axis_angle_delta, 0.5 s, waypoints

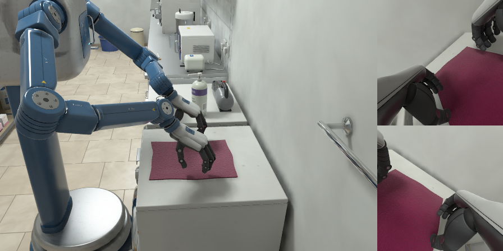R 629 -427 58, 2 -1 -100, 99 -14 2, 60, tips 21 27 176, 30 106 178, 6 108 178, -17 108 173, -39 111 155. L 628 -180 58, 1 -1 -100, -99 14 -1, 60, tips 22 -26 177, 30 -107 178, 6 -107 178, -17 -108 173, -39 -111 155. Camera 511 -1548 828, 7 88 -47, 100 -8 0

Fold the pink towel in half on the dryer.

right position: -0.1 0.0 -3.4; rotation: -0.47 -0.87 -0.15 0.3; gripper: 6.0; thumb: 0.0 -0.1 0.0; index: 0.0 0.0 0.0; middle: 0.0 -0.1 0.0; ring: 0.0 0.0 0.0; little: 0.0 0.0 0.0
left position: 0.2 0.0 -3.3; rotation: -0.47 -0.88 0.09 0.2; gripper: 6.0; thumb: 0.0 0.1 0.0; middle: 0.0 0.0 0.0; ring: 0.0 0.0 0.0; little: 0.0 0.0 0.0
